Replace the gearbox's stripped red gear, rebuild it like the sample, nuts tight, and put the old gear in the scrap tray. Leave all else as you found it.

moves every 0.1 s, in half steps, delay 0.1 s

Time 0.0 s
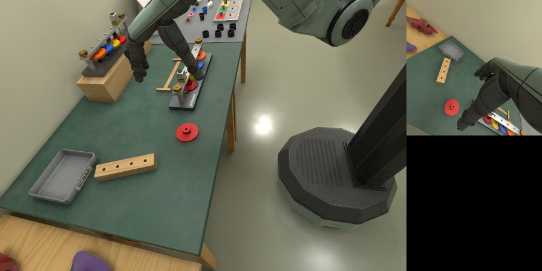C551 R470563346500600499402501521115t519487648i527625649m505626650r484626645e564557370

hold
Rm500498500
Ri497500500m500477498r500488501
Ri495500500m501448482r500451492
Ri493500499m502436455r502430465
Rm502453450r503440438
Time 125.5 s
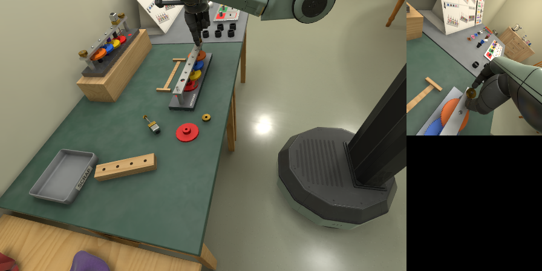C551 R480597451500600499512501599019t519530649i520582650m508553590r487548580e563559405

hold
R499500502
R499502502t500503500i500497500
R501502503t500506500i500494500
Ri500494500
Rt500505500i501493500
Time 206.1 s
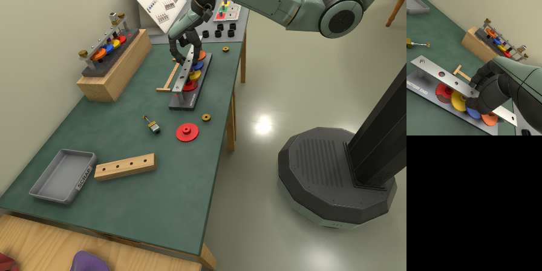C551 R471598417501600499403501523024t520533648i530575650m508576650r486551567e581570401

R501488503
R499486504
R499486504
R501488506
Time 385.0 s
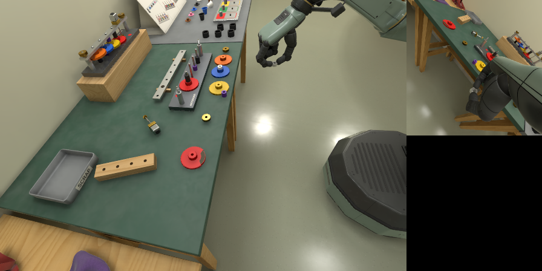C551 R543604402501600500401501485004t523539629i524570631m508553578r487551569e646584392

R500458500e500460500
R500460500e500462500
R499462502e503462499
R499466502e504462498
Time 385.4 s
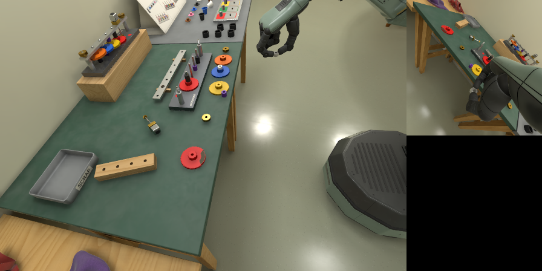C551 R543595402501600500401501485004t523539629i524570631m508553578r487551569e646575392

R500478500e506468499
hold
hold
hold
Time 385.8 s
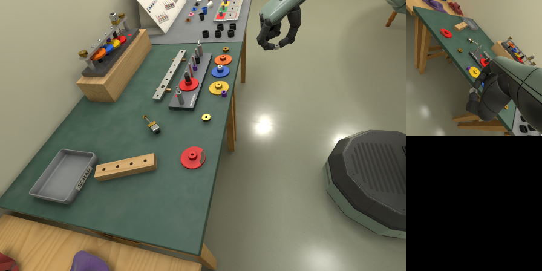C551 R543590402501600500401501485004t523539629i524570631m508553578r487551569e647569392

hold
hold
B501500500
R500498500t499504499 B506500500
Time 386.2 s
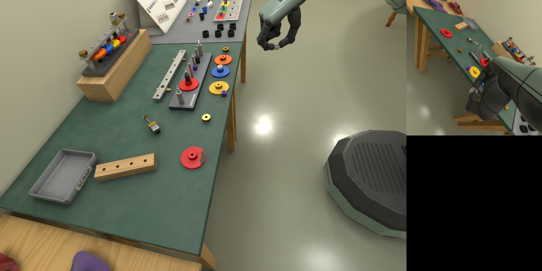C551 R543590402501600500401501485004t523539629i524570631m508553578r487551569e647569392

B515500500
R497502501500500500500 B526500500
R494504501 B535500500
B543500499
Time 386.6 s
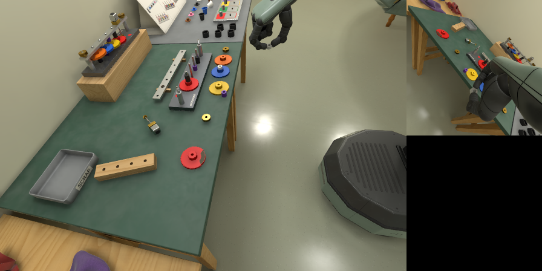C551 R535590404501600500401501486004t522539629i524570631m508553578r487551569e641569393

B549500499
B554500500
B557500500
B558500499
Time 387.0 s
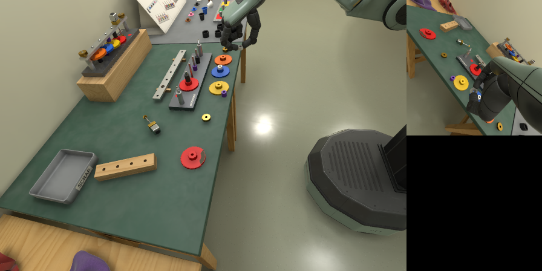C551 R512590409501600500401501486004t522539629i524570631m508553578r487551569e620569397

B557500499
B554500500
B549500500
B543500500
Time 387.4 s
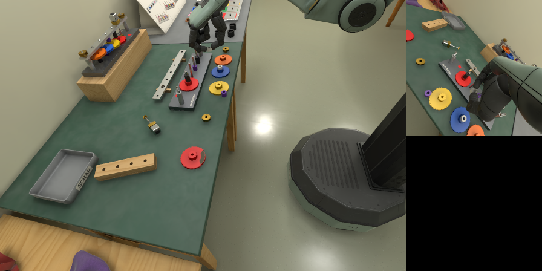C551 R488591414501600500401501486004t522539629i524570631m508553578r487551569e595569403

B535500500
B526500500
B517500499
hold
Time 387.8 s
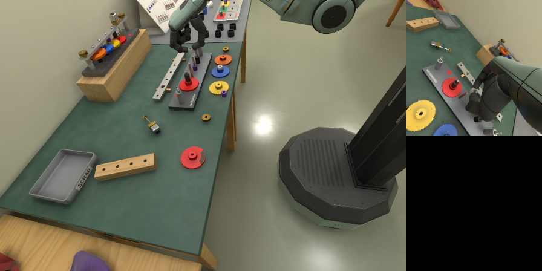C551 R473591417501600500401501486004t522539629i524570631m508553578r487551569e579569406

hold
hold
hold
hold
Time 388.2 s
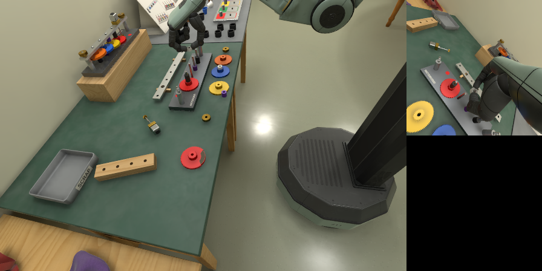C551 R474590417501600500401501486004t522539629i524570631m508553578r487551569e577569406

hold
hold
hold
hold
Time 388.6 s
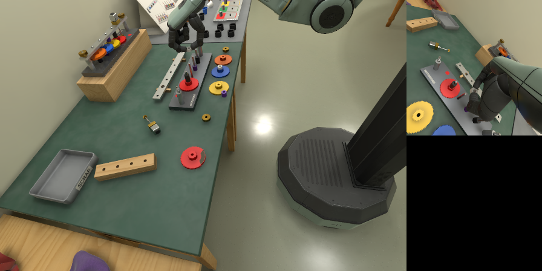C551 R473590417501600500401501486004t522539629i524570631m508553578r487551569e577569406

hold
R497504501
R497508501
R497512501
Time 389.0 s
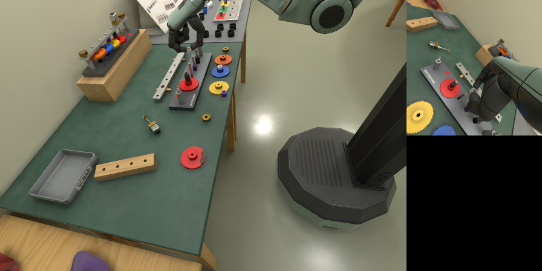C551 R473591417501600500401501486004t522539629i524570631m508553578r487551569e577569406

R496516499
R491520499
R491522499
R494522498
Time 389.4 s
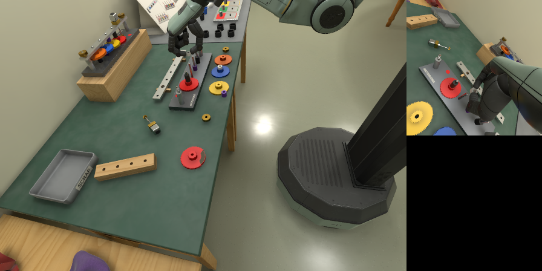C551 R472595417501600500401501486004t522539629i524570631m508553578r487551569e578569406

R498524496
R499522497
R501520498
R500516500
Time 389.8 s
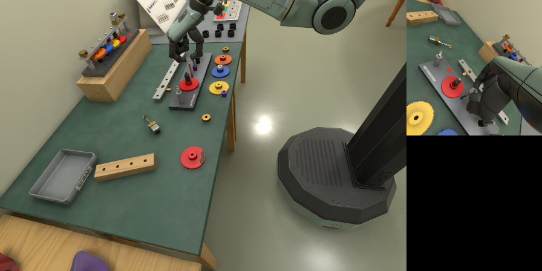C551 R471600417501600500401501486004t522539629i524570631m508553578r487551569e579569406

R499510502
R499504502
hold
hold
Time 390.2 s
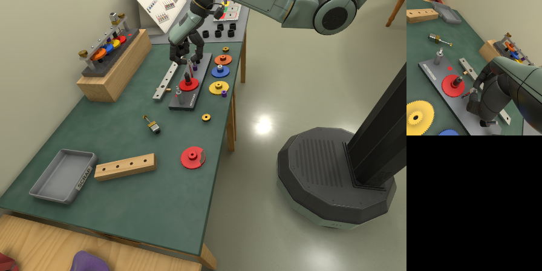C551 R471602417501600500401501486004t522539629i524570631m508553578r487551569e579570405

hold
R497498501
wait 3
R499502502
hold
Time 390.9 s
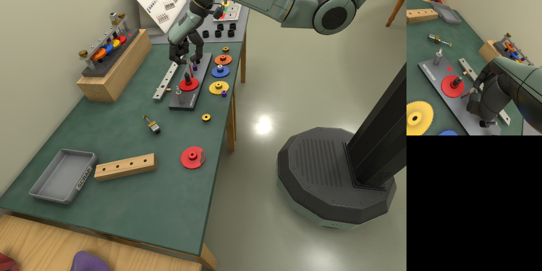C551 R470602417501600500401501486004t522539629i524570631m508553578r487551569e579570406

hold
R500502500
R500504500
R500504500
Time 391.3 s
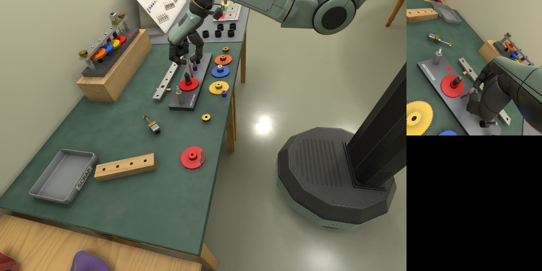C551 R470602417501600500401501486004t522539629i524570631m508553578r487551569e579570406

R500498500
R500498500
Rt501504498
hold
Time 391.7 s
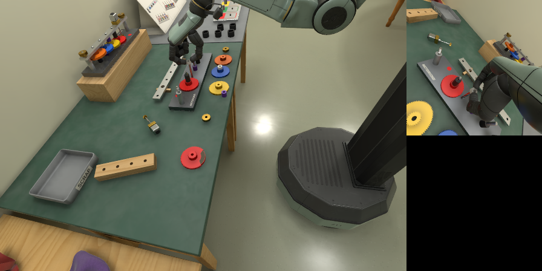C551 R470602417501600500401501486004t522539629i524570631m508553578r487551569e579570406

hold
hold
hold
R501498498
R499498497
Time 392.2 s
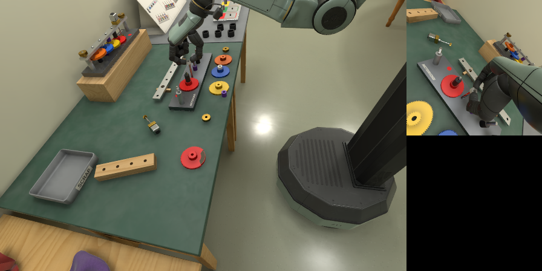C551 R470602417501600500401501486003t522539629i524570631m508553578r487551569e579570406

R499498497
hold
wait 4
R500502500
hold
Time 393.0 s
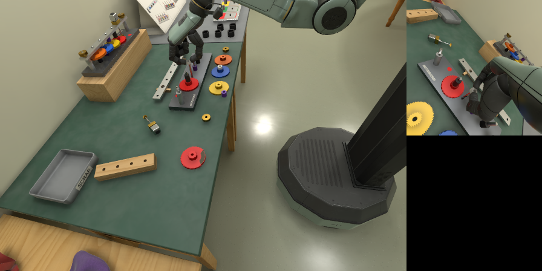C551 R470602417501600500401501486003t522539629i524570631m508553578r487551569e579570405

hold
hold
hold
R498502499
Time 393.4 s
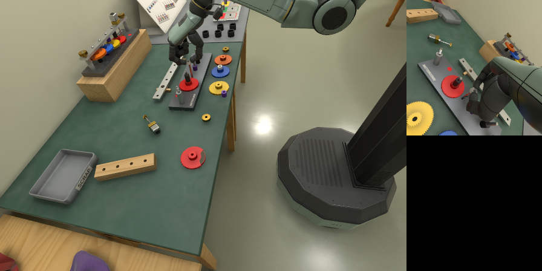C551 R470602417501600500401501486003t522539629i524570631m508553578r487551569e579570405

R499502497
hold
hold
R503500499
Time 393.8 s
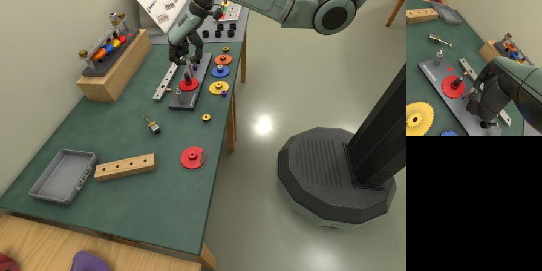C551 R470602416501600500401501486003t522539628i524570631m508553578r487551569e579570405

hold
R502502501
hold
R501500503
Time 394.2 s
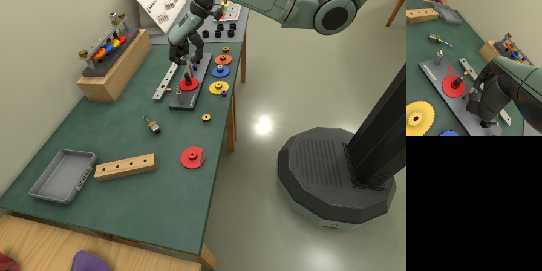C551 R471602416501600500401501486003t522539628i524570631m508553578r487551569e579570405

hold
R499500502
R497500501
hold
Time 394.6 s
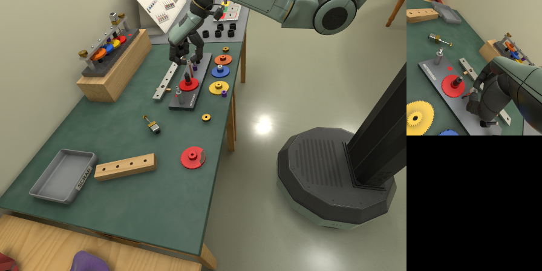C551 R471602417501600500401501486003t522539628i524570631m508553578r487551569e579570405

hold
hold
R501502498
hold
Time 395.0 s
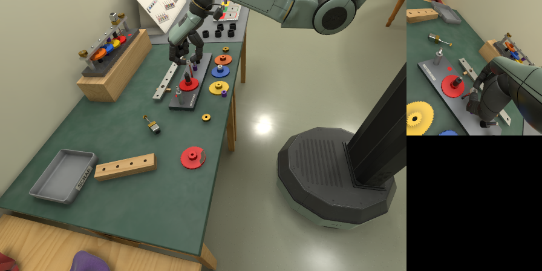C551 R470602417501600500401501486003t522539628i524570631m508553578r487551569e579570405

hold
hold
hold
R500500500
hold
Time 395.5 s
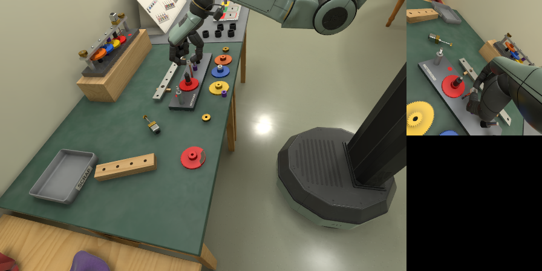C551 R470602417501600500401501486003t522539628i524570630m508553578r487551569e579570405

hold
hold
R500498500
hold
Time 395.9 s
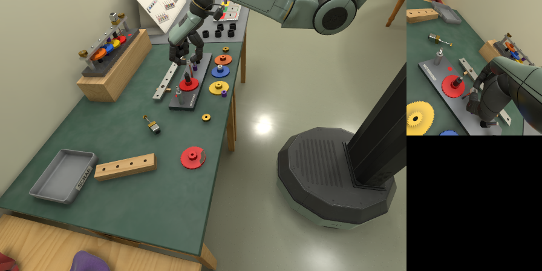C551 R470602417501600500401501486003t522539628i524570630m508553578r487551569e579570405

R499498502
R499498502
hold
hold
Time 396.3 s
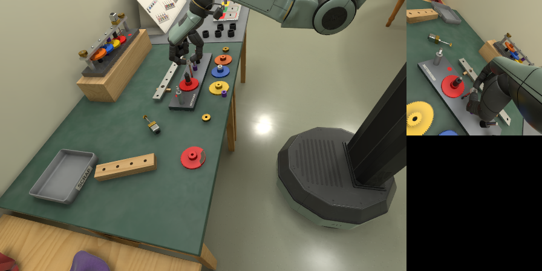C551 R470602417501600500401501486003t522539628i524570630m508553578r487551569e579570405

hold
hold
hold
hold
R500502500
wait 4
R500502500
hold
hold
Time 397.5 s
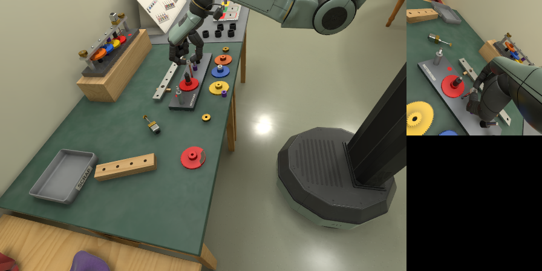C551 R470602417501600500401501486003t522539628i524570630m508553578r487551569e579570405

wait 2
R498500499
hold
R499500497
hold
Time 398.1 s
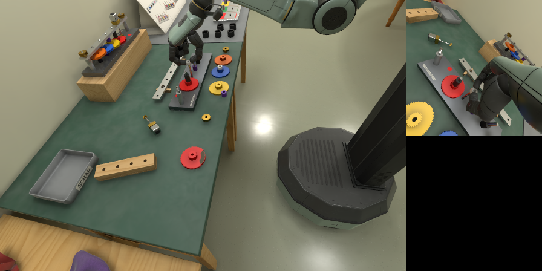C551 R470602417501600500401501486003t522539628i524570630m508553578r487551569e579570405

R501502498
R503502499
R504500501
R504500501
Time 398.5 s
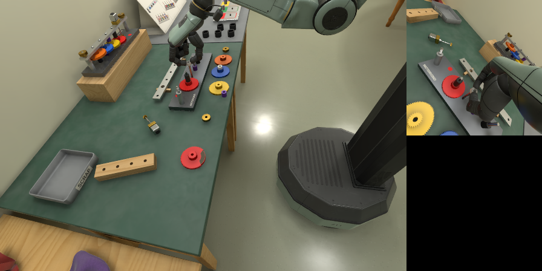C551 R470603416501600500401501486003t522539628i524570630m508553578r487551569e579570405

R503500502
R502500504
R499502504
R499502504
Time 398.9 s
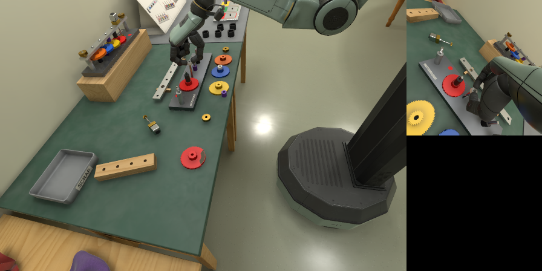C551 R471603417501600500401501486003t522539628i524570630m508553578r487551569e580570405

R498500503
hold
R496500502
R496502502
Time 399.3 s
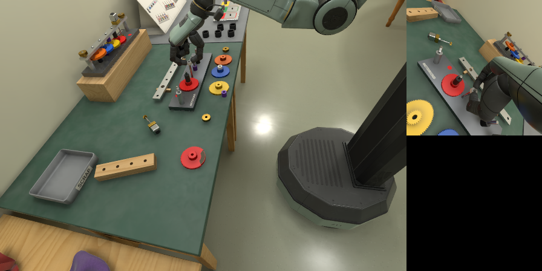C551 R471603417501600500401501486003t522539628i524570630m508553578r487551569e579570406

R496502499
hold
R498500496
hold
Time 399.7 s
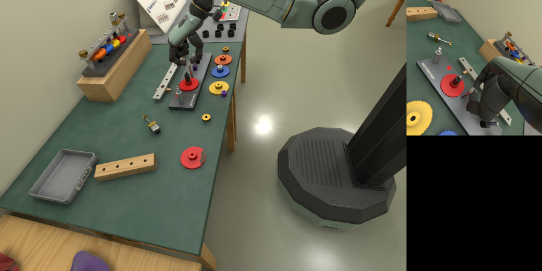C551 R470603417501600500401501486003t522539628i524570630m508553578r487551569e579570406

R501500496
R501500496
R501502496
R502502497
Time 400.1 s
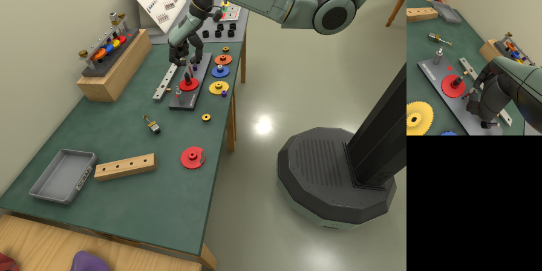C551 R470603417501600500401501486003t522539628i524570630m508553578r487551569e579570405

R504500498
R504500501
hold
R501502503
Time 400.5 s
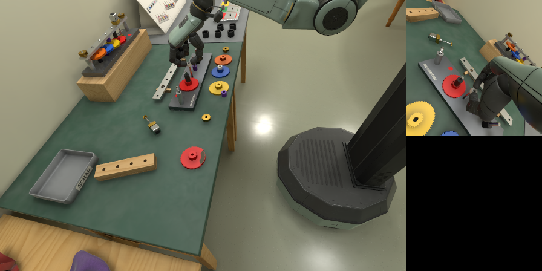C551 R470604416501600500401501486003t522539628i524570630m508553578r487551569e580570405

hold
R499500502
R499500502
hold
hold
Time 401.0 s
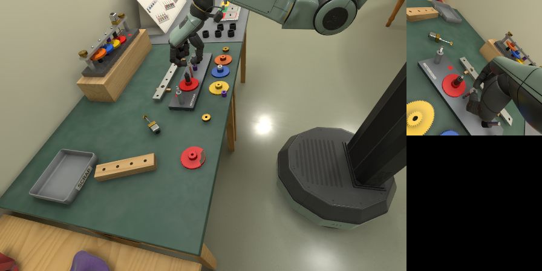C551 R470604417501600500401501486003t522539628i524570630m508553578r487551569e579570405

R500502500
hold
hold
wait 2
R502504501
